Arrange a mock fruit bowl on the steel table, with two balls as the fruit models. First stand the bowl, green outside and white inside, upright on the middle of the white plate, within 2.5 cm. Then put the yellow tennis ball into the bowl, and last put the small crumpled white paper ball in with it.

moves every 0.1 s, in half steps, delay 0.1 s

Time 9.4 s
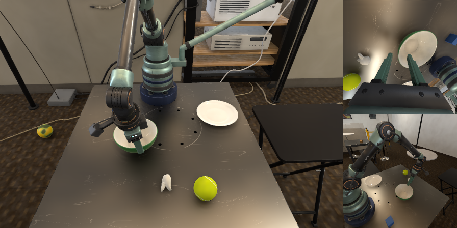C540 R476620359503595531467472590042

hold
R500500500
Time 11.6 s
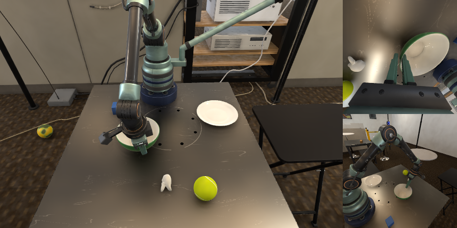C540 R478631362503595531466472590010

hold
hold
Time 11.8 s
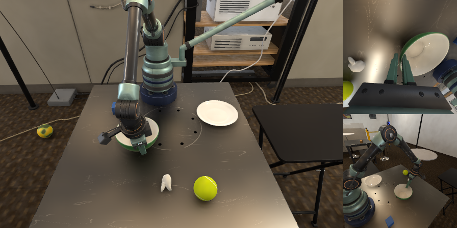C540 R478631362503595531466472590010

hold
hold
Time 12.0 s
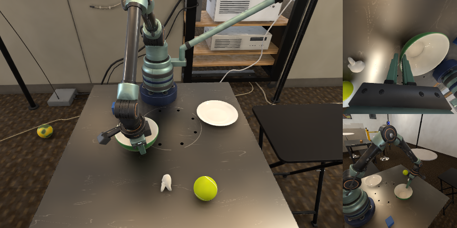C540 R478631362503595531466472590010

hold
hold
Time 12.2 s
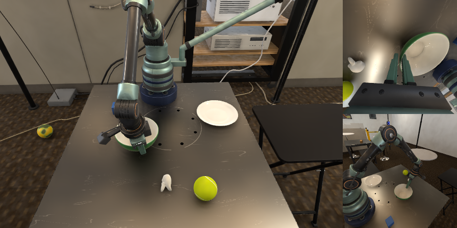C540 R478631362503595531466472590010

R502484500
R508466501500496500500
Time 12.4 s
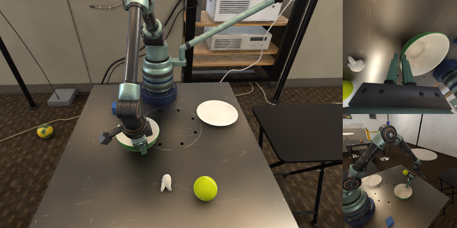C540 R478631362503595531466472590010

R539460511502488500500
R571462519502478500500
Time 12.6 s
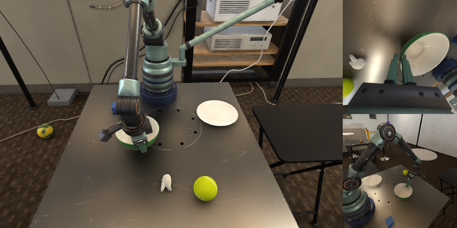C540 R479628363502595530465473589010

R592472528502472500500
R598484531502468500500
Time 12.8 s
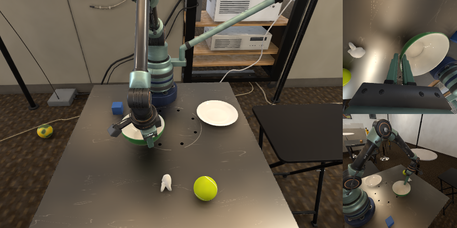C540 R487624365500595530458473586010

R598492531502466500500
R596494532502466500500
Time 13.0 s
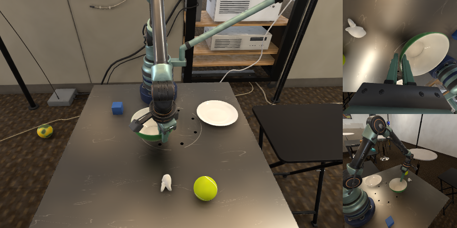C540 R498622368496595530448473581010

R597494536502466500500
R597496538502466500500
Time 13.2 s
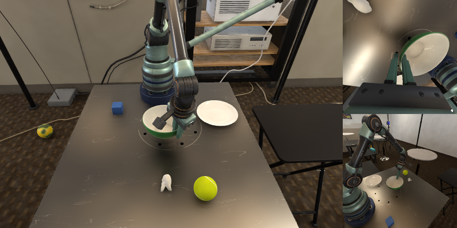C540 R509621372492595529438473573010

R593498544502464500500
R588498550502464500500
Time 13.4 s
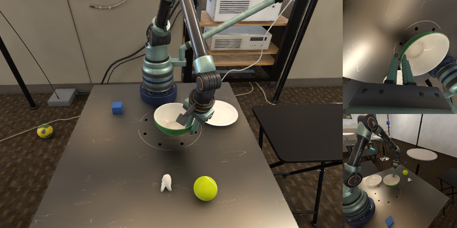C540 R520621376489595528429473565010

R584496558502464500500
R582496563502464500500
